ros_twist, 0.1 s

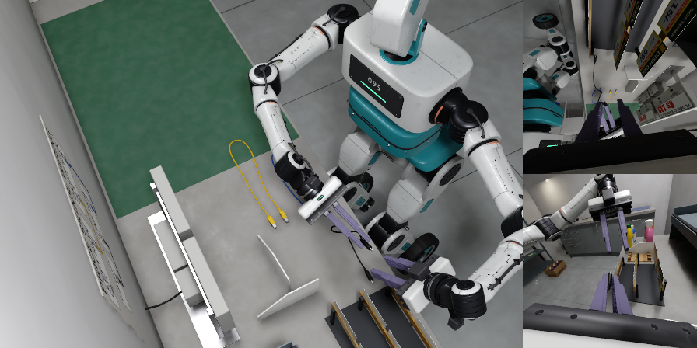R 444 287 209, -17 89 -42, 94 2 -33, 11. L 465 380 241, 7 -75 -66, 100 10 0, 36. Base. Camera 933 684 1522, -27 -46 -85, -79 60 -8

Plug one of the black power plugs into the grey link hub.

right_twist: {linear: {x: -0.036, y: -0.020, z: 0.235}, angular: {x: 0.48, y: 0.42, z: 0.27}}
right_gripper: {position: 0.000}
left_twist: {linear: {x: 0.000, y: -0.005, z: -0.005}, angular: {x: 0.00, y: 0.00, z: 0.00}}
left_gripper: {position: 0.036}
cmd_vel: {linear: {x: 0.000, y: 0.000}, angular: {z: 0.00}}
